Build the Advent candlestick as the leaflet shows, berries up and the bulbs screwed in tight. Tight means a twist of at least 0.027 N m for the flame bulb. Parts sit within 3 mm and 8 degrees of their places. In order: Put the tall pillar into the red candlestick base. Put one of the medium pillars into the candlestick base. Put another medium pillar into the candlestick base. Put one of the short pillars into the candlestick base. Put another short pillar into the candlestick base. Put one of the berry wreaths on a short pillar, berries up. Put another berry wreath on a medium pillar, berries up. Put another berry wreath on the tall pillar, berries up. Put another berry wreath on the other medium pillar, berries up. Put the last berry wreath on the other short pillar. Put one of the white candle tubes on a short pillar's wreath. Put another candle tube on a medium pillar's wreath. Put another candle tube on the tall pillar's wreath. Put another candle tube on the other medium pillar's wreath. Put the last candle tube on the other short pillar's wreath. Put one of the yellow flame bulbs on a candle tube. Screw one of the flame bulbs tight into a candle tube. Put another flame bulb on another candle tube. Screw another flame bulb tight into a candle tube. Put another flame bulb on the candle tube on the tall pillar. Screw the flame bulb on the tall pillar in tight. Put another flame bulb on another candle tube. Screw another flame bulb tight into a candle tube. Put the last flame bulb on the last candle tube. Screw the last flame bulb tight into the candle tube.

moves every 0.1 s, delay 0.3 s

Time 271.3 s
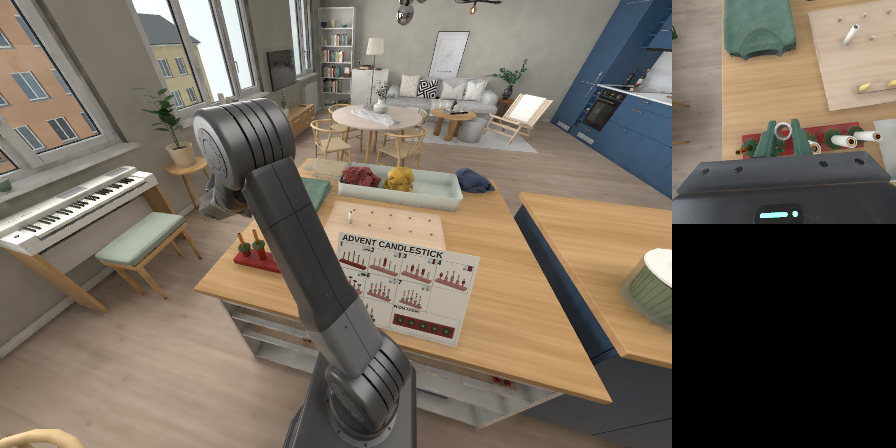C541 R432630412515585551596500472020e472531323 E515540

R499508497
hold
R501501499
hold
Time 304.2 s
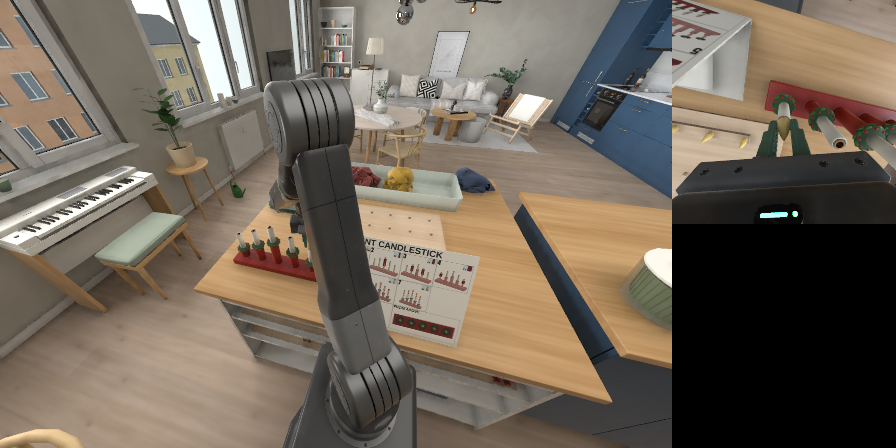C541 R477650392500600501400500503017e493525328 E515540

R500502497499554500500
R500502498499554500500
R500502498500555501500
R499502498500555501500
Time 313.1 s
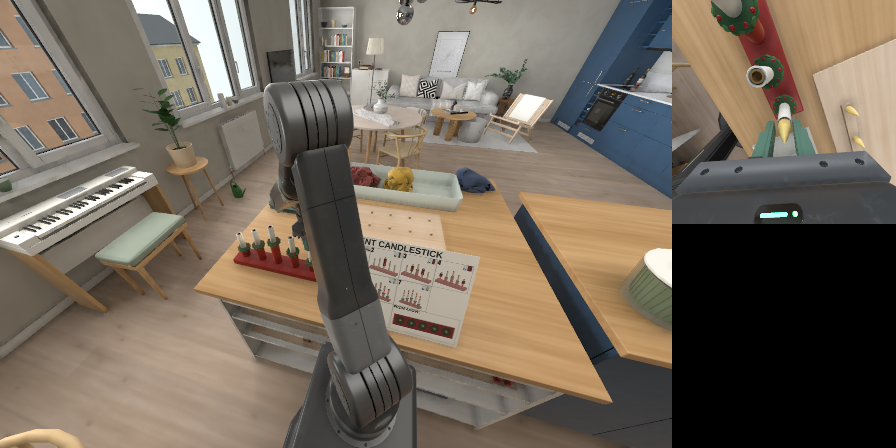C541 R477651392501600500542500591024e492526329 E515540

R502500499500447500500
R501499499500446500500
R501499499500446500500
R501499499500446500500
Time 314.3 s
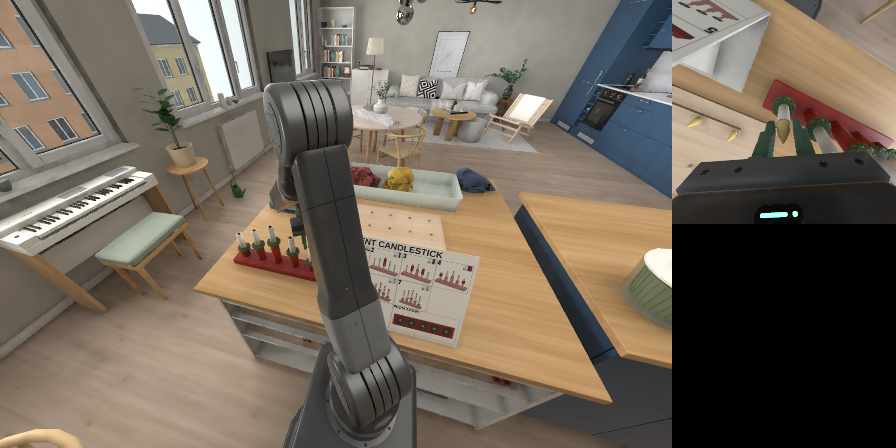C541 R478651392500600500408500461024e492526329 E515540

R501500499500446500500
R501500499500446500500
R501500499500446500500
R501499499500446500500
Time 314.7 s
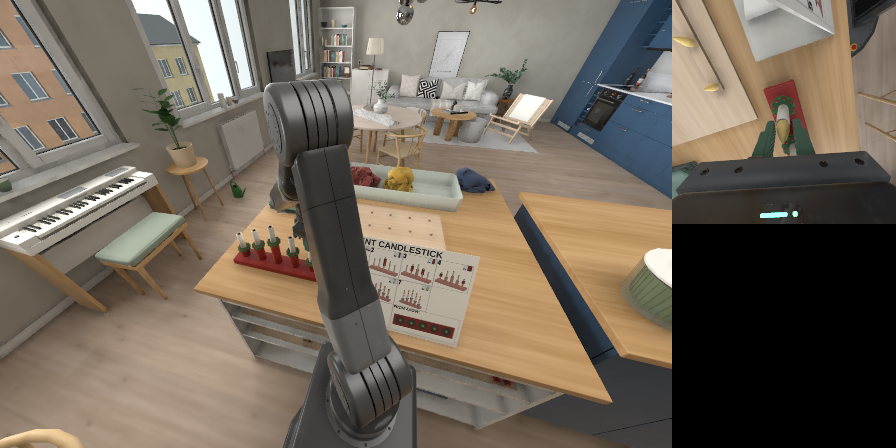C541 R478651392500600500464500407024e492526329 E515540

R501499499500447500500
R501499499500447500500
R501499500500446500500
R500499500500449500491
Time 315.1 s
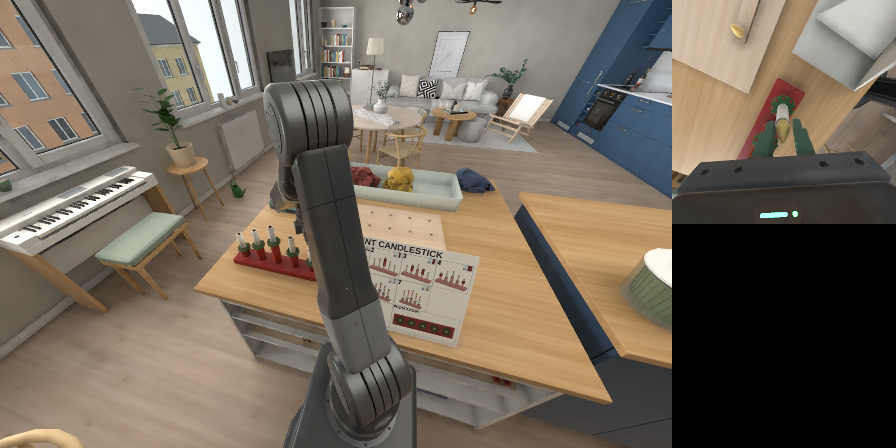C541 R478651392500600500542500409024e492526329 E515540

R500499499500468500500
R501499499500488500500
R501499499
hold
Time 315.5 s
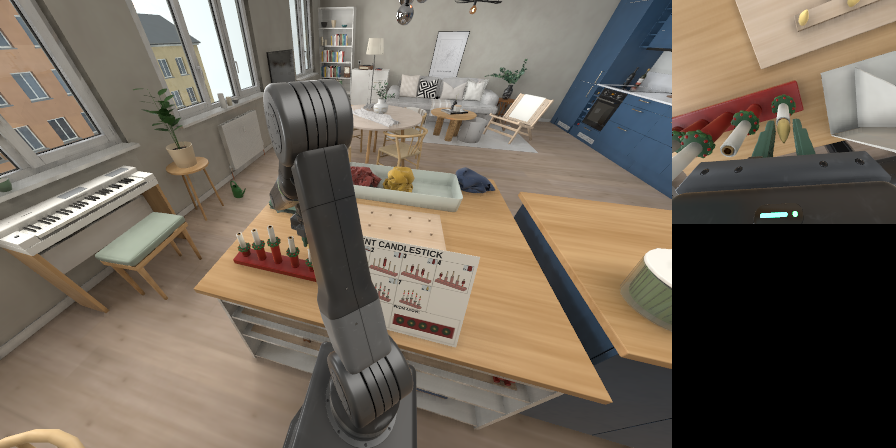C541 R477651392501600500593499462024e492526329 E515540

hold
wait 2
R501499499500522501500
R501499499500544500500
R501499499500553500500
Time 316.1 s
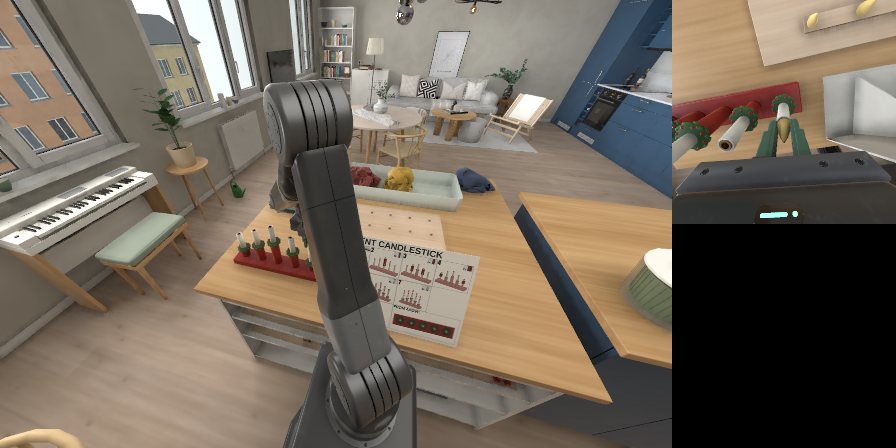C541 R477651392501600500594499466018e492526329 E515540

R501499499501554500500
R501499499501554500500
R502499498500554500500
R502499498499554500500
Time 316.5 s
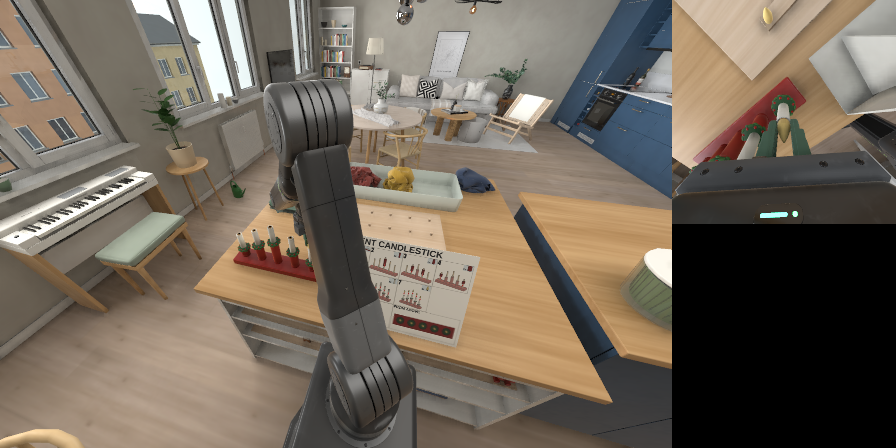C541 R477651392500600500557500418018e492526329 E515540

R502499498500554500500
R502499498500554500500
R501499498500553500500
R501499498499553500500
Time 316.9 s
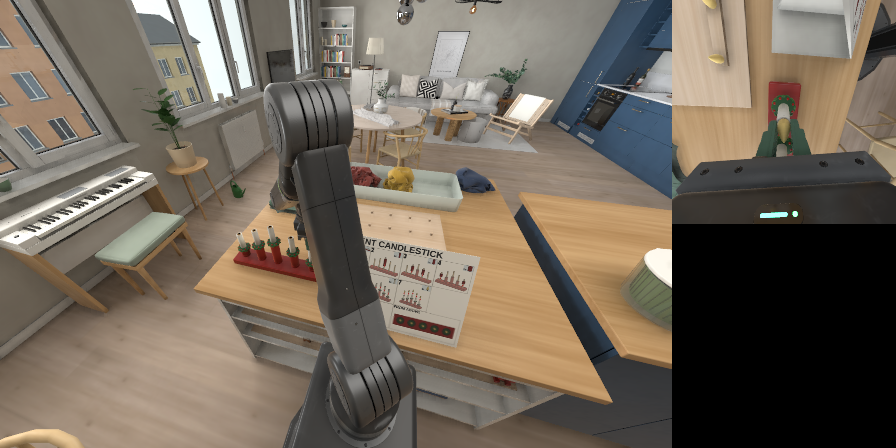C541 R478651392500600500480500402018e493526329 E515540

R501499498499554500500
R501499498500554500500
R501500498500554500500
R501500497500554500500
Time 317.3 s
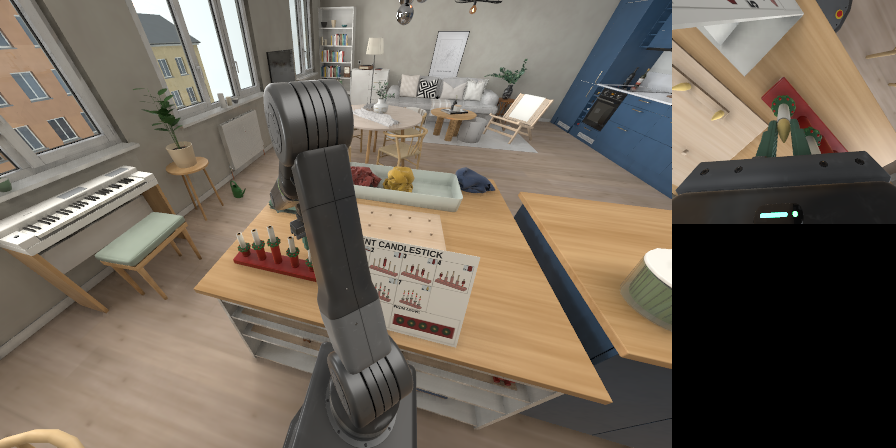C541 R478651392500600500411500454018e493526329 E515540

R501500497499554500500
R501500498499554500500
R501500498500554500500
R500500498500553500500
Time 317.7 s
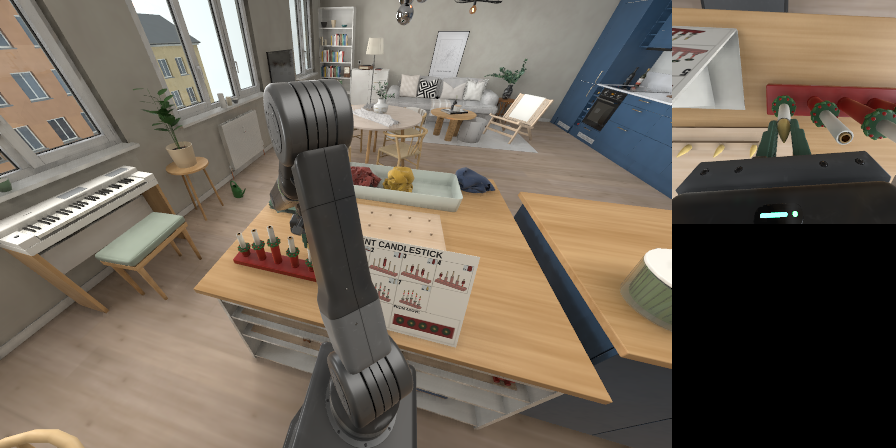C541 R478651392500600500403500523018e492526329 E515540

R500500497500553500500
R500500498500554500500
R500499498500554500500
R501500498500554500500
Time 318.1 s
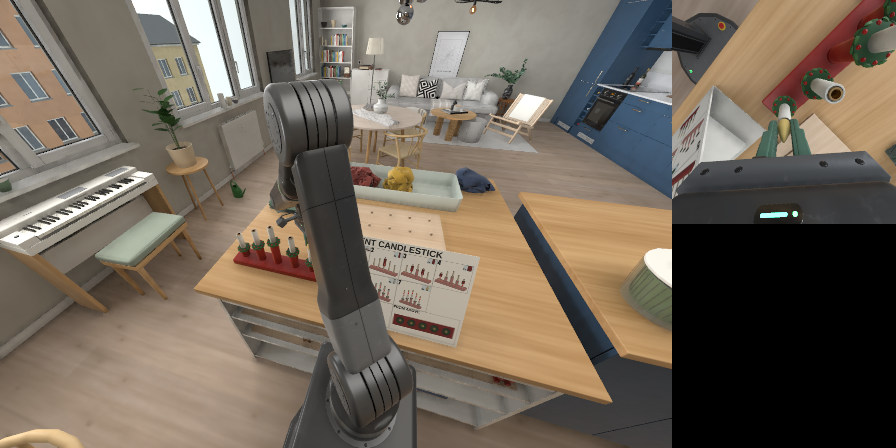C541 R478651392500600500448500586018e492526329 E515540

R501500499500554500500
R501500499500554500500
R500499499500550500507
R500499498501532500500
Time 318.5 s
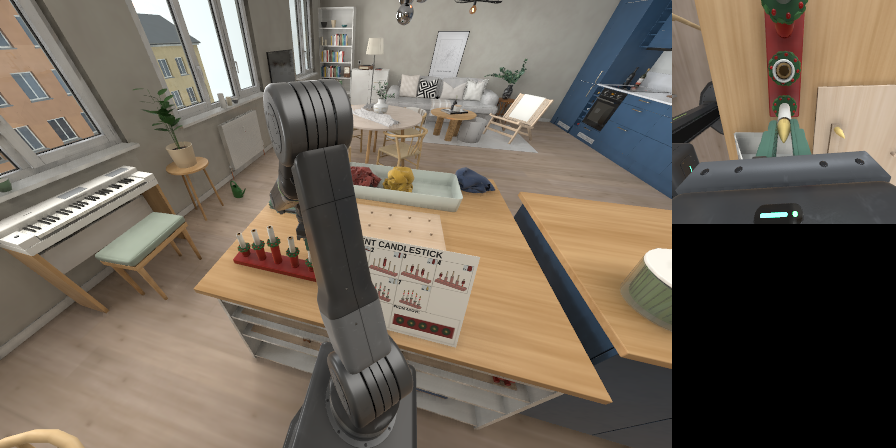C541 R478651392500600500526500597018e492526329 E515540

R500499498501512500500
hold
hold
R501500500500500501500
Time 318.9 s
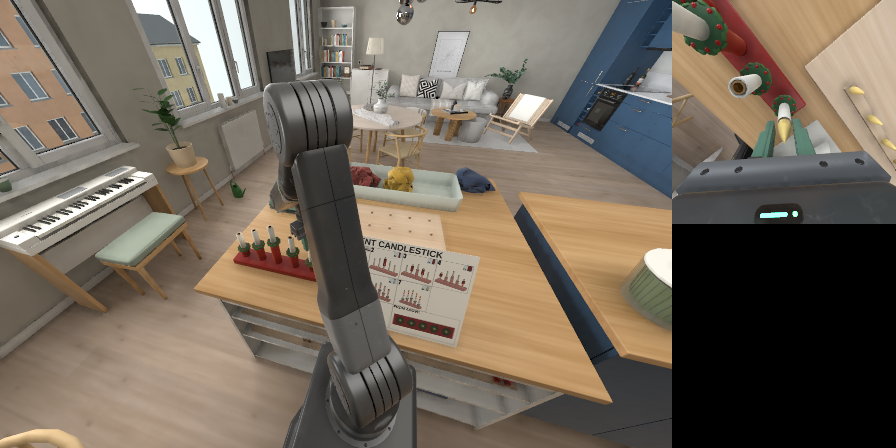C541 R477651392501600500575499566025e492526329 E515540

hold
R501499499500500500500
hold
hold
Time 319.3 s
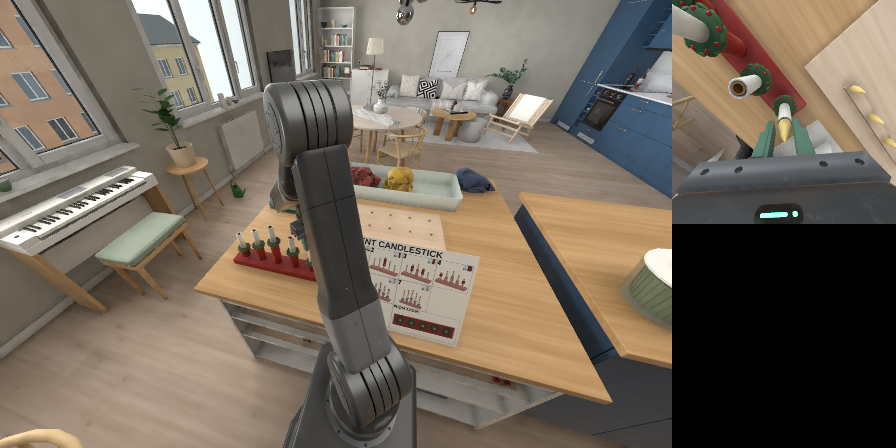C541 R477651392500600500575500566025e492526329 E515540

R501499499500478500500
R501499499500456500500
R501499499500447500500
R500499499500446500500
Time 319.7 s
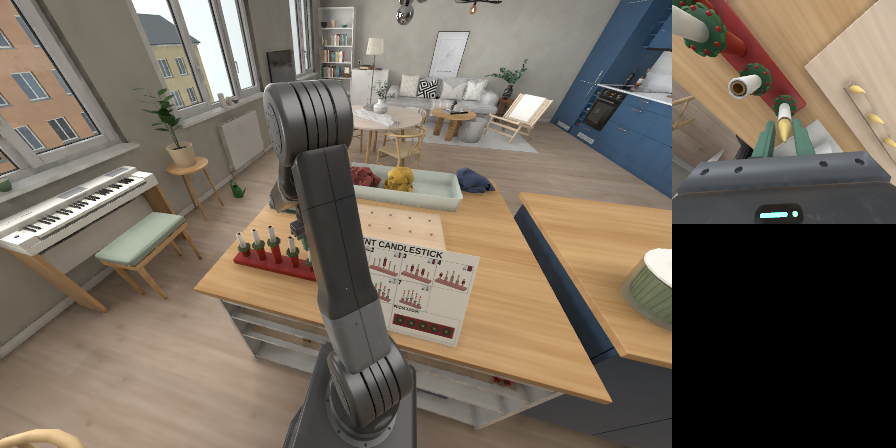C541 R477651392500600500573500568025e492526329 E515540

R500500499500446500500
R501500499500446500500
R501500499500446500500
R501499499500446500500
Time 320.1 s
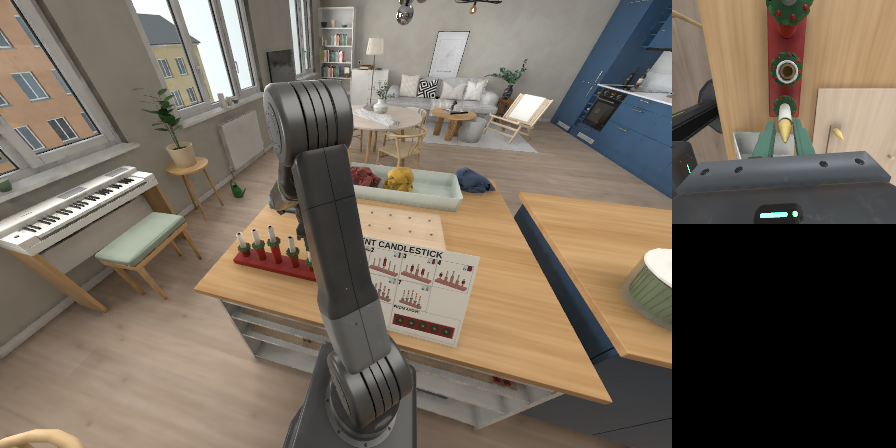C541 R477651392500600500503500600025e492526329 E515540

R501499499500447500500
R501499499500447500500
R501499499500446500500
R501500499500446500500
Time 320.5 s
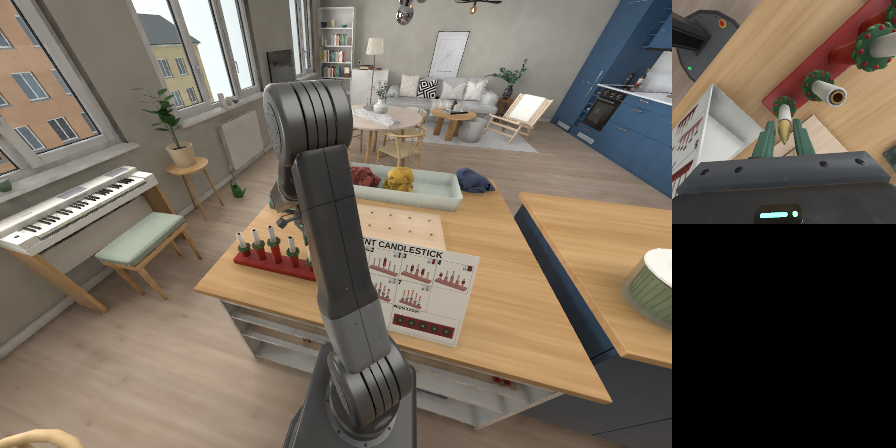C541 R477651392500600500430500572025e492526329 E515540

R501500499500446500500
R501500498500446500500
R501499498500447500500
R501499499500447500500
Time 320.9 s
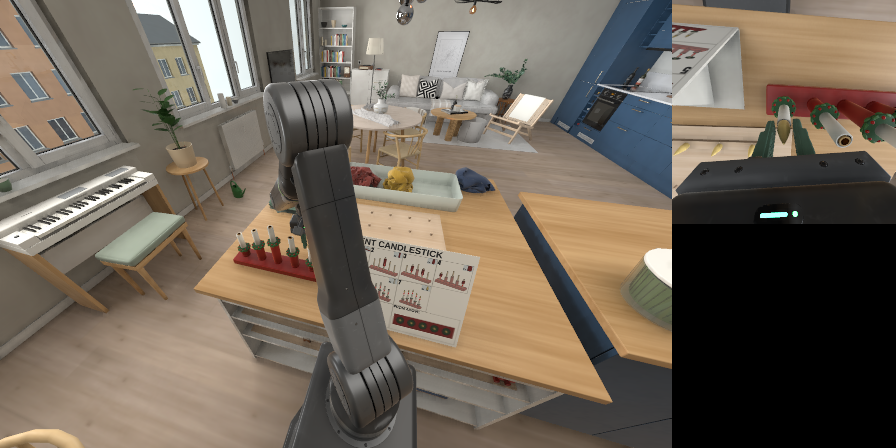C541 R478651392500600500400500500025e492526329 E515540

R501499500500446500500
R501499500500446500500
R500499499500446500500
R500500499500446500500
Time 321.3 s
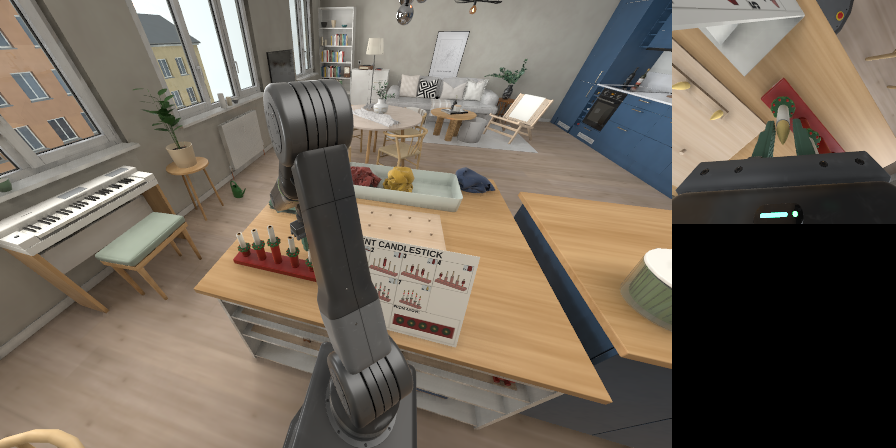C541 R478651392500600500430500428025e492526329 E515540

R501500499500446500500
R501499499500447500500
R501499499501447500500
R501499499501446500500
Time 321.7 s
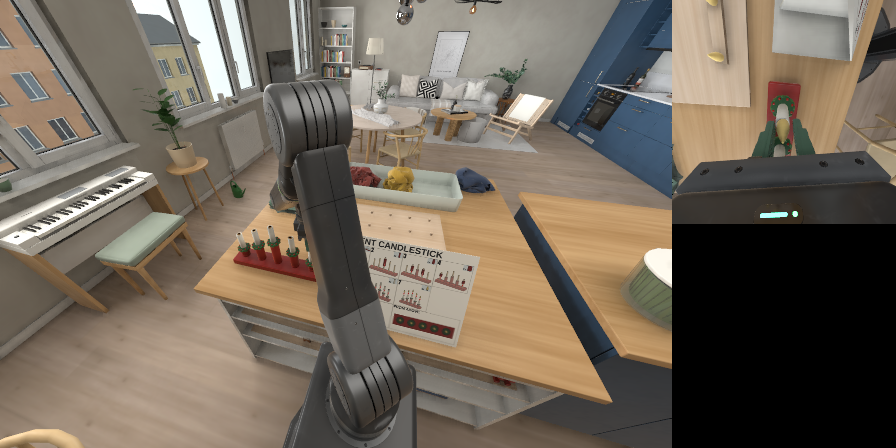C541 R477652392500600499503499400025e492526330 E515540

R501499499500446500500
R501499499500450500491
R501499499500468500500
R501499499500487500500
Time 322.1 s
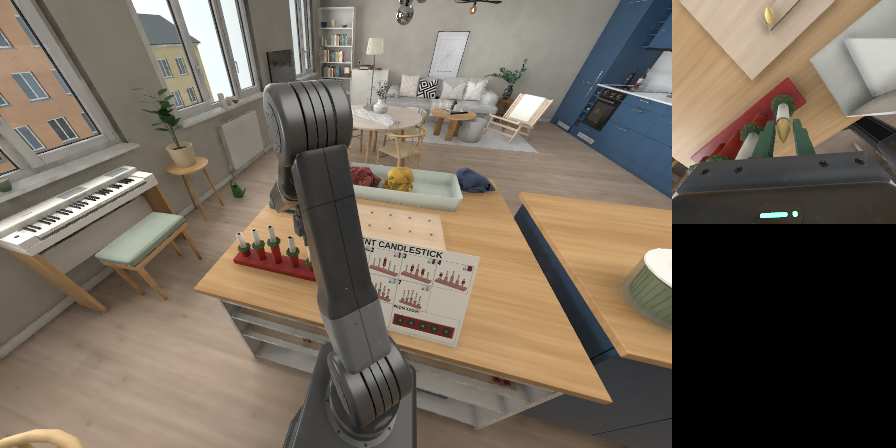C541 R477651392500600500574500433025e492526329 E515540

hold
hold
hold
hold
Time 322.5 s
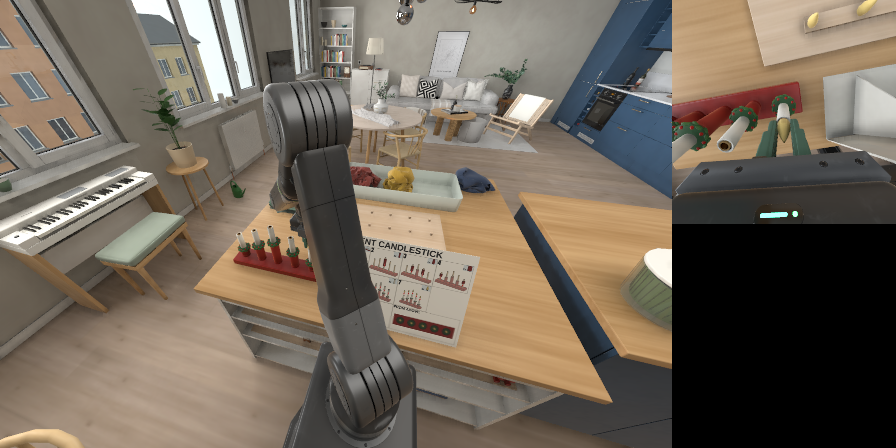C541 R477651392500600500594499467018e492526329 E515540

R501499499500523500500
R501499499500545500500
R501499498500553500500
R501499498500553500500
R501499498500554500500
R501499498500554500500
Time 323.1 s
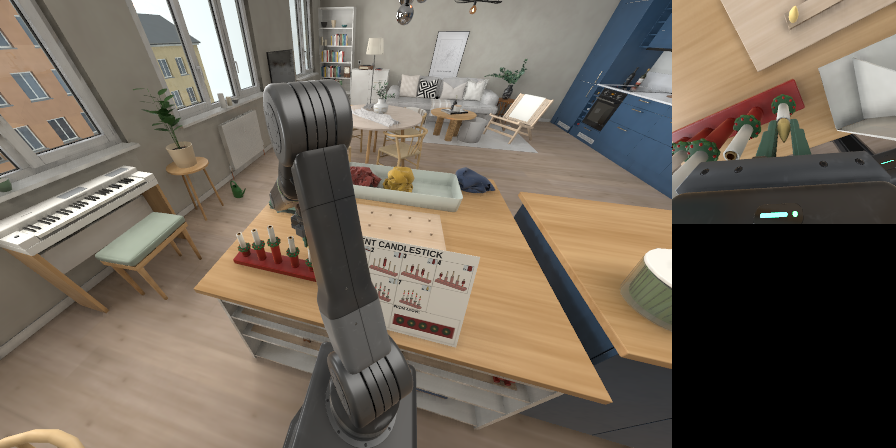C541 R477651392500600500579499438018e492526329 E515540

R501499498500554500500
R502499498500554500500
R502499498500554500500
R501499498500554500500
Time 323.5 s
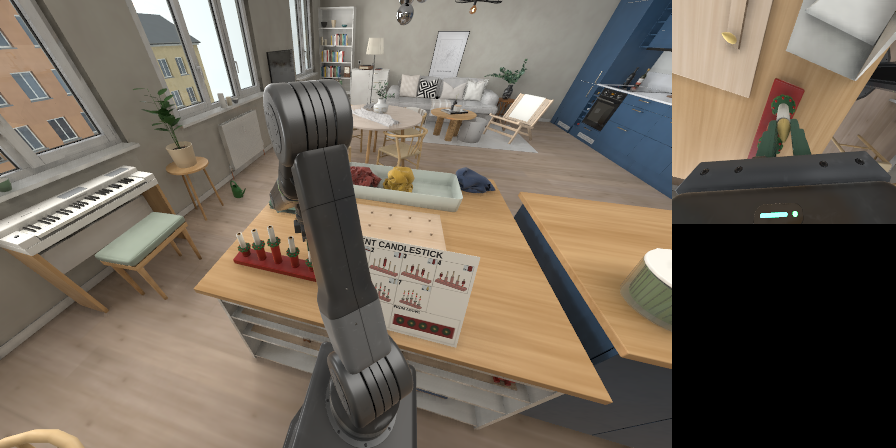C541 R477651392500600500510500401018e492526329 E515540

R501499498499554500500
R501499498499553500500
R501499498500553500500
R501499498500554500500
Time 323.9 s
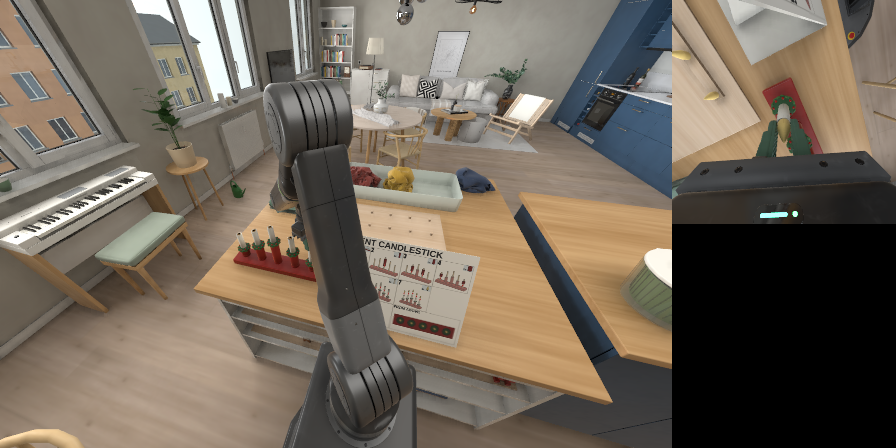C541 R478652392500600500436500424018e492526329 E515540

R501499498500554500500
R500499499500554500497
R500499499500554500500
R501499499500554501500
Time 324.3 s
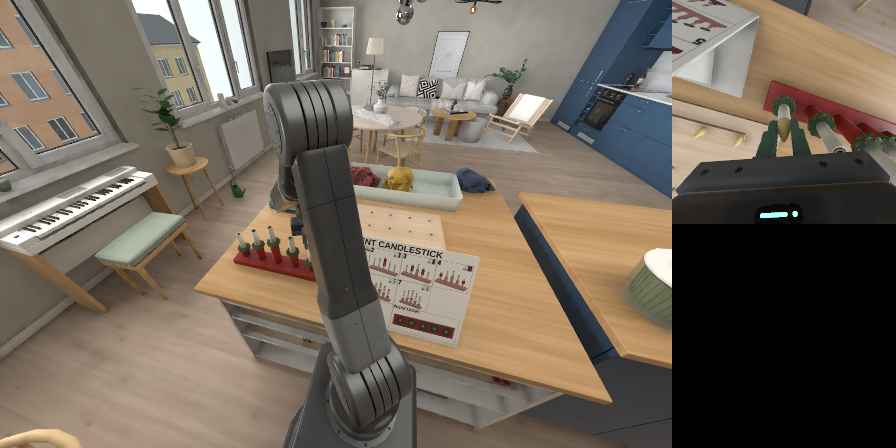C541 R478652392500600500400500493018e492526329 E515540

R501499499500554501500
R501499498500554500500
R501499498500554500500
R502499498500554500500
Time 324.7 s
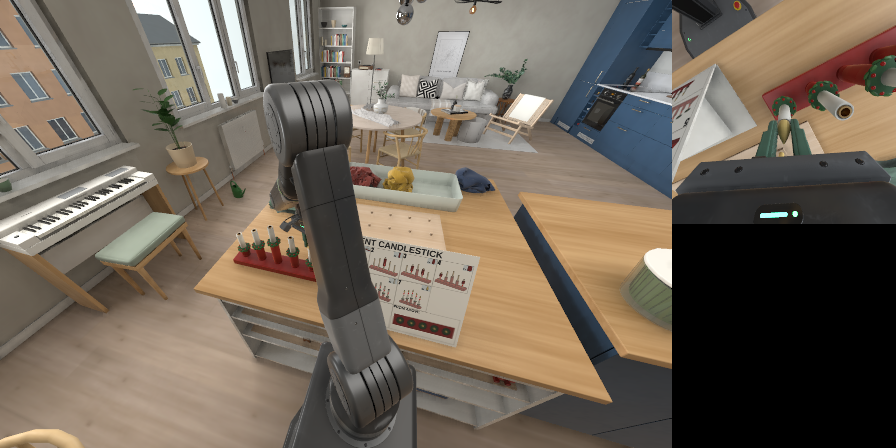C541 R478652392500600500425500567018e492526330 E515540

R502499498500554500507
R502500498500554499500
R501500498500554500500
R501500498500550500516
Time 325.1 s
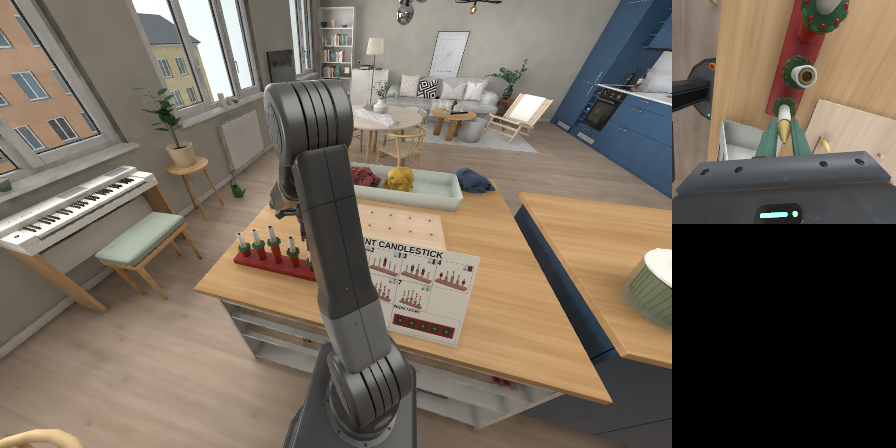C541 R477651392499600500496500600018e493526329 E515540

R501500498500532500500
R501499499500513500500
R501499499
hold
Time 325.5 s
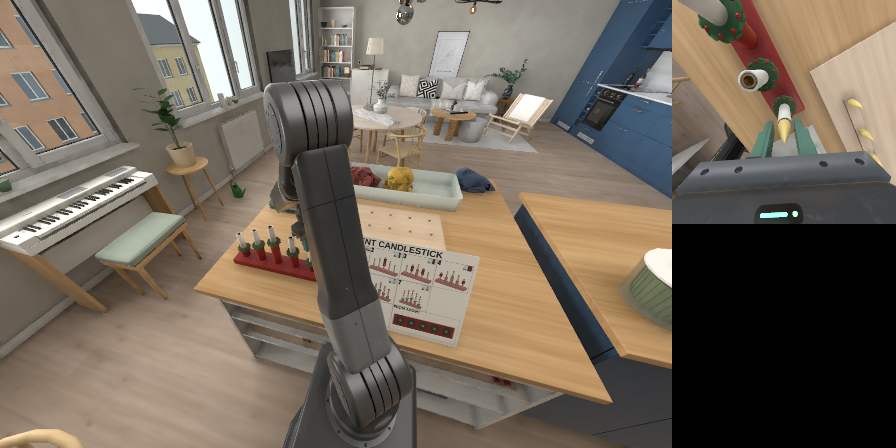C541 R477652392500600500568500574034e492526329 E515540

hold
R500493499
R501484500
R503471499500499500500
R507462499500497500500
